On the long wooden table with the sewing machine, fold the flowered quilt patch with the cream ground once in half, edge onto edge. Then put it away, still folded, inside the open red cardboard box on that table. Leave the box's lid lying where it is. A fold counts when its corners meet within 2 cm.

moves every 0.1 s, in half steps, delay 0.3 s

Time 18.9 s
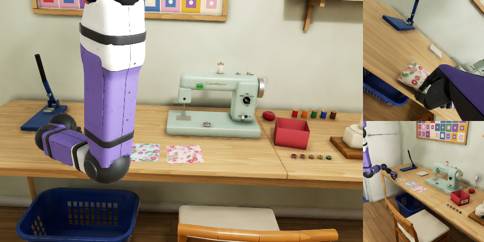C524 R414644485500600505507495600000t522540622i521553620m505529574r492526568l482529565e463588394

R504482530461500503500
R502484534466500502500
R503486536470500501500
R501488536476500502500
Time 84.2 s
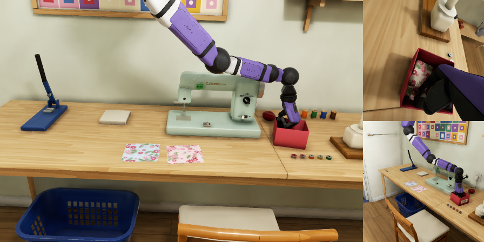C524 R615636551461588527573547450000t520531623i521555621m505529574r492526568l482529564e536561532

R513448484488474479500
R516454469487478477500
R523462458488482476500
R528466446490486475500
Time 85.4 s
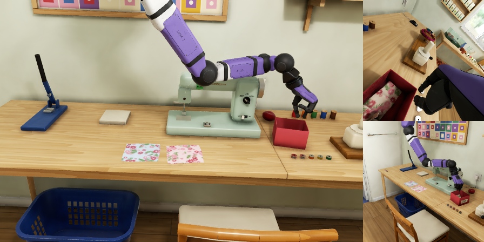C524 R627614531498600500597502475000t520531623i521555621m505529574r492526568l482529564e524572526

hold
hold
Rt500507500i500502500
hold
hold
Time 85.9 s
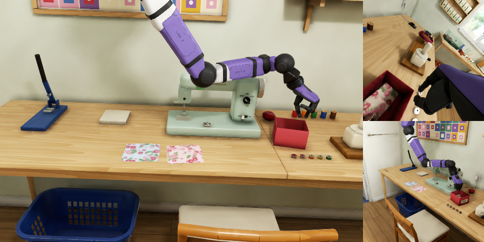C524 R628613530500600500597500476000t520531623i521555621m505529574r492526568l482529564e523573524

Ri500499500
Ri500497500
Ri500498500
Ri500501500
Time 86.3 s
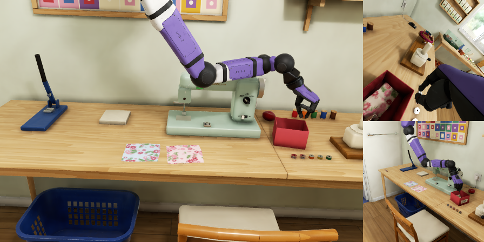C524 R628613530500600500597500476000t520537623i521557621m505529574r492526568l482529564e523573524

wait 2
R499506511500496503500
R495514525501490504500
R490524542501484507500
R486532553500480510500
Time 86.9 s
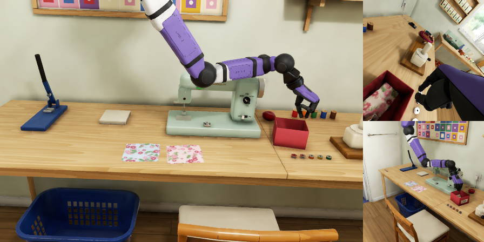C524 R628613530500600500597500476000t520538623i521556621m505529574r492526568l482529564e523573524

R487538560502476512500
R489544556502476512500
R490552539502484509500
R495554525
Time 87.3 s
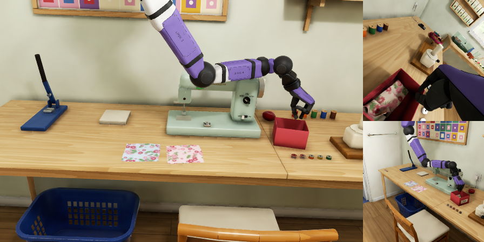C524 R626618539494600500599506487000t520538623i521556621m505529574r492526568l482529564e522573525

R498556510503498503500
R498554504
R502552499501500502500
R500552500500500503500
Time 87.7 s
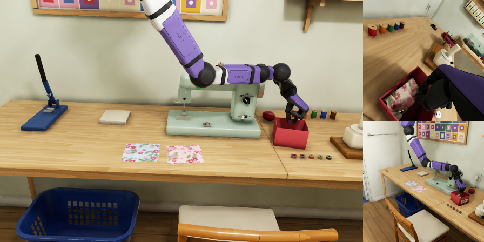C524 R624629546489599500599511497000t520538623i521556621m505529574r492526568l482529564e522573526

R497546500501500504500
R494536502501500504500
R491528502
R493522504500500503500
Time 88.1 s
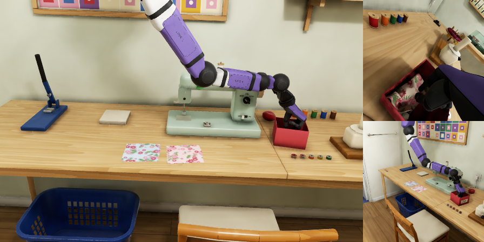C524 R623638546487599500599513497000t520538623i521556621m505529574r492526568l482529564e523572525

R494518502
R496516501500500503500
R498510501
R500504500
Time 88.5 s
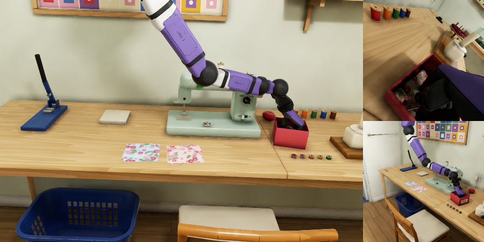C524 R622644547484599500599516497000t520538623i521556621m505529574r492526568l482529564e524572525

R503502497502500499500
R507502496500502497500
R512502496499502496500
R513500497499502496500
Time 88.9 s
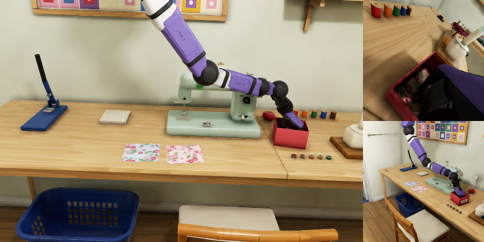C524 R622646547483599500598517497000t520538623i521556621m505529574r492526568l482529564e525571525

R515502496501502494500
R515502496501502494500
hold
hold
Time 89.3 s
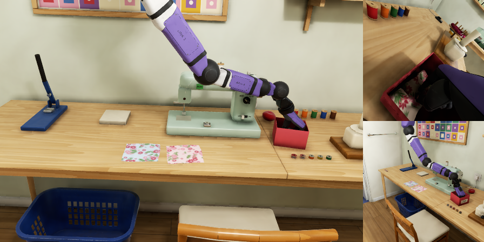C524 R624647546486599501599514496000t520538623i521555621m505529574r492526568l482529564e526570525

hold
R499494498
R499486498
R498478501
R498472501
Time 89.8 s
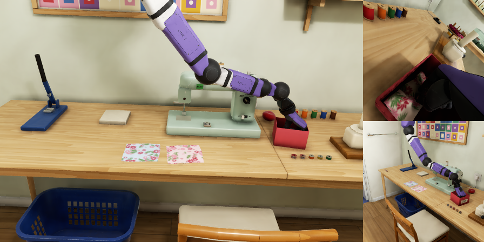C524 R626647546488599501599512495000t520537623i521556621m505529574r492526568l482529564e527570525

R497462500499502498500
R499452498499504498500
R498442501500504497500
R500438500500506497500
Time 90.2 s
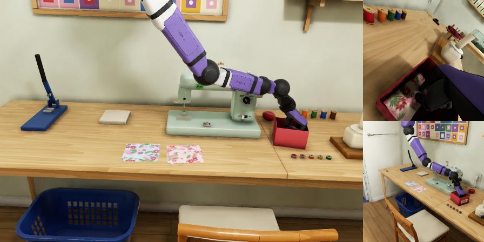C524 R625643546488599501599512495000t520538623i521556621m505529574r492526568l482529564e525571525

R498438494499506496500
R501436489499506496500
R503440469498510494500
R506444454496514493500
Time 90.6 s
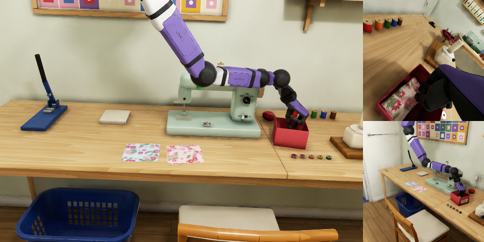C524 R625632546490599501599510492000t520538623i521556621m505529574r492526568l482529564e523572526

R506450444498516491500
R506458444498516491500
R506468454498512494500
R505476468499508496500
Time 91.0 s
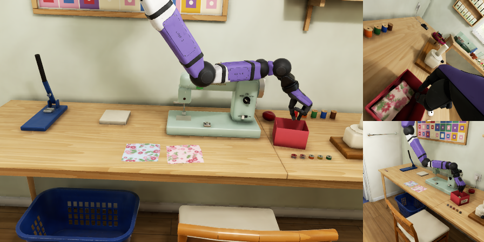C524 R626621542494600501599506487000t520538623i521556621m505529574r492526568l482529564e522573526

R503486482499504498500
hold
hold
hold
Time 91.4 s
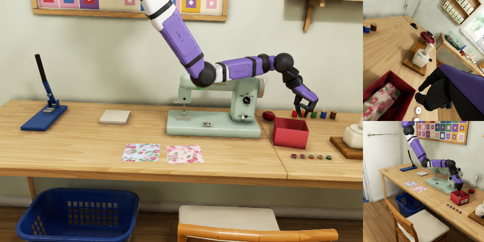C524 R627612531500600501597500477000t520538623i521556621m505529574r492526568l482529564e523573525

hold
R499496496t495490499i500511501m499521540r497518539l499508526
R496492493t495482500i500522502m499545549r494543550l493533542
R496486485t496475500m498554541r495555543l491549538
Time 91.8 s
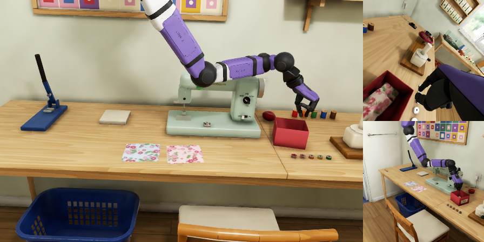C524 R627612530500600500597500476000t520538623i521556621m505529574r492526568l482529564e523572525

R493482482t498479500i500515500m499540515r498540517l491546517
R494478477i500510499r500519504l497527502
R494476477t500495499m500506500r501511500l499515497
R494478477
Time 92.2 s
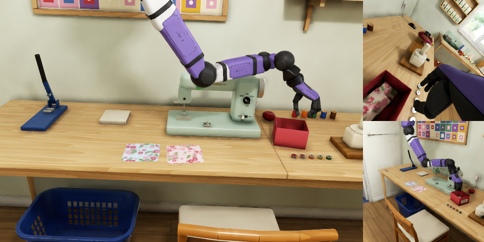C524 R627610528500600500597500476042t515518623i521577624m504574622r487570618l474565607e523572524

R494478479r500505500
R495484484
R497488490
R498494494
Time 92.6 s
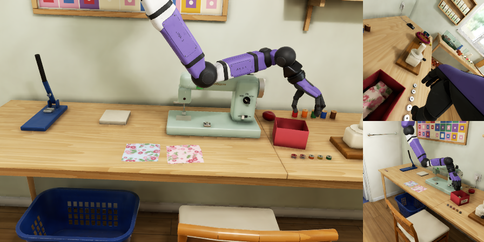C524 R626606524500600500597500476059t515510622i521584623m504584623r488584619l472585605e524572523

hold
hold
hold
hold
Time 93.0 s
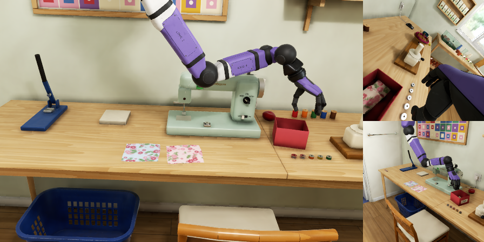C524 R625603522500600500597500476059t515510622i521585623m504585623r488586620l472587605e525572523

hold
hold
hold
hold
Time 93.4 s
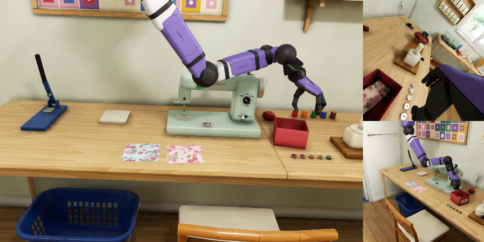C524 R625603522500600500597500476059t515510622i521585623m504585623r488586620l472587605e525572523

hold
hold
hold
hold
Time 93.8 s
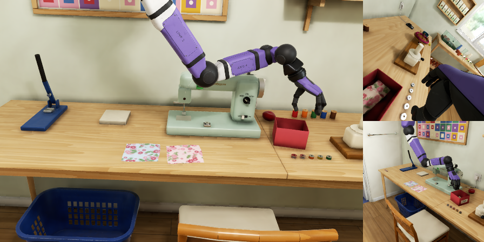C524 R625603522500600500597500476059t515510622i521585623m504585623r488586620l472587605e525572523

done
